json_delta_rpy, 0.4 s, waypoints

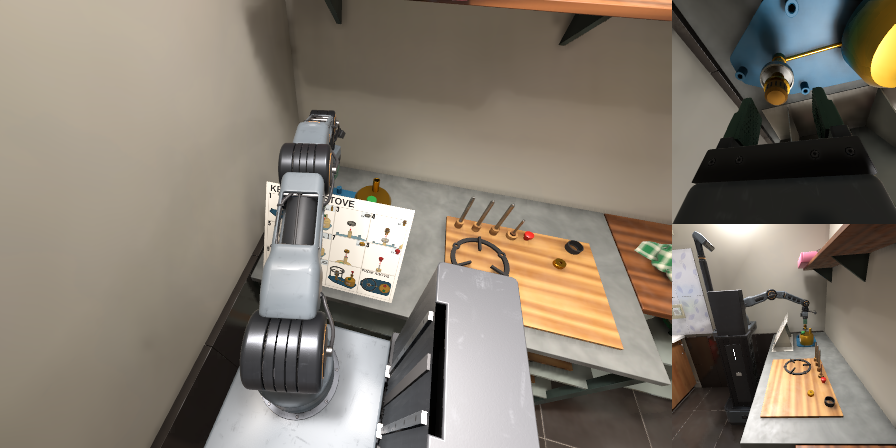R 189 -610 174, 0 0 -100, -99 11 0, 64. Base. Head -75 52. Camera -40 94 835, 16 -59 -79, -97 -26 0

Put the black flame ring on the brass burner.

{"arm": {"position": {"x": -107.6, "y": -9.3, "z": 52.3}, "rotation": {"roll": 0.0, "pitch": 0.3, "yaw": 5.3}}, "head": {"pan": 0.1, "tilt": 0.0}}
